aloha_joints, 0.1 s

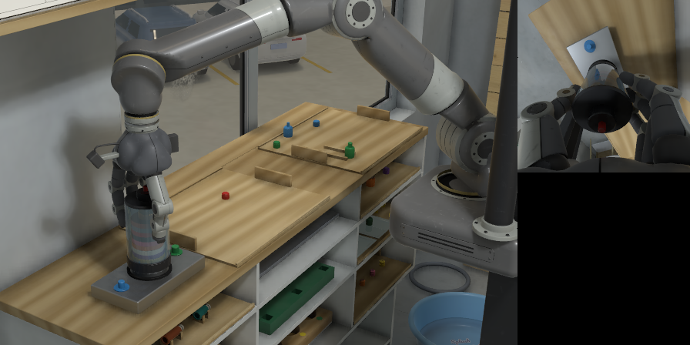R joints -47 40 11 67 -33 88 56, 454 536 131, 0 0 -100, 91 -41 0, 72, tips 0 -50 176, 30 34 178, 0 45 178, -30 33 178. Torso joints 664. Base. Camera -487 1555 812, 52 -76 -39, -82 -57 1
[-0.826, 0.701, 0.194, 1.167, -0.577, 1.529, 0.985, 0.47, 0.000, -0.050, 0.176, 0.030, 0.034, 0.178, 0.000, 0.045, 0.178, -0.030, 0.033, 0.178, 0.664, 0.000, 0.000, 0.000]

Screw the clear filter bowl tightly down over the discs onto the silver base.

[-0.858, 0.695, 0.139, 1.170, -0.539, 1.524, 1.238, 0.38, 0.000, -0.034, 0.174, 0.030, 0.027, 0.177, 0.000, 0.036, 0.177, -0.030, 0.025, 0.176, 0.664, 0.000, 0.000, 0.000]
